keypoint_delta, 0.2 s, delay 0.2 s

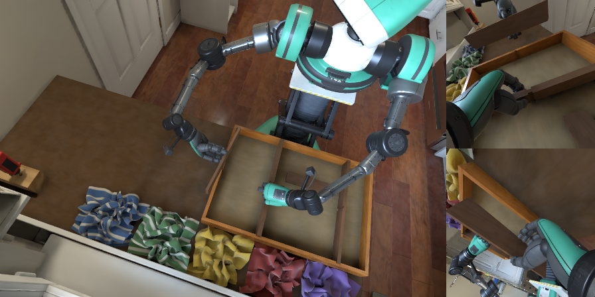R 63 895 449, 95 0 -30, 0 100 0, 44, tips 15 14 125, 21 73 125, 4 73 125, -12 69 122, -27 68 109. L 251 990 355, 4 95 32, 97 4 -24, 10, tips 15 -35 124, 23 -59 125, 7 -60 125, -10 -43 56, -22 -42 51. Base. Camera 1764, 6 88 47, 100 -7 0

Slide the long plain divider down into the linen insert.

R500500500500514500500484500t501532492i500482495m501490498r500497499l500500500 L499505500491498503510499499t503470486i498515494m499515493r500500500l501501500 B500500500
